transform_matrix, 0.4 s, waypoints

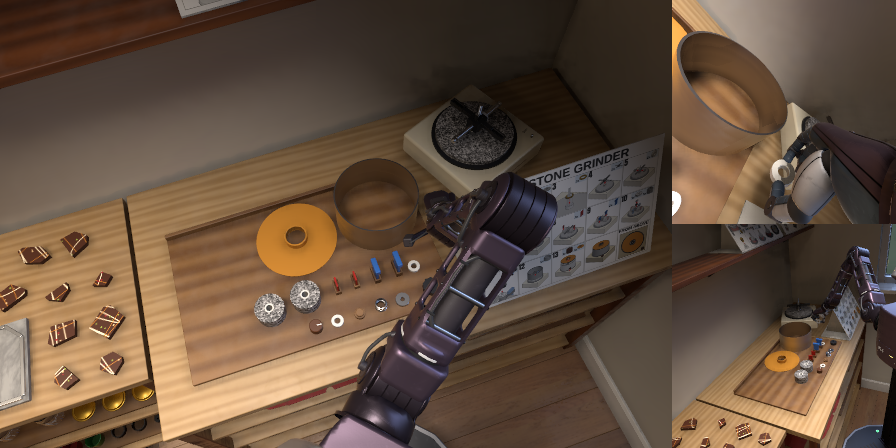R 146 -569 127, -11 -14 -98, 58 -82 5, 14, tips 14 20 91, 15 55 92, 5 38 54, -8 35 49, -18 34 44. Base. Camera 22 -8 1156, 27 -39 -88, -89 -46 -7
matrix: 0.810 0.575 -0.115 0.146 0.560 -0.816 -0.139 -0.569 -0.174 0.049 -0.984 0.127; gripper: 0.014; thumb: 0.014 0.020 0.091; index: 0.015 0.055 0.092; middle: 0.005 0.038 0.054; ring: -0.008 0.035 0.049; little: -0.018 0.034 0.044
base: 0.000 0.000 0.000

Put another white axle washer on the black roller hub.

matrix: 0.536 0.761 -0.366 0.158 0.673 -0.647 -0.358 -0.612 -0.510 -0.054 -0.859 0.169; gripper: 0.010; thumb: 0.014 0.021 0.090; index: 0.015 0.050 0.091; little: -0.017 0.033 0.045
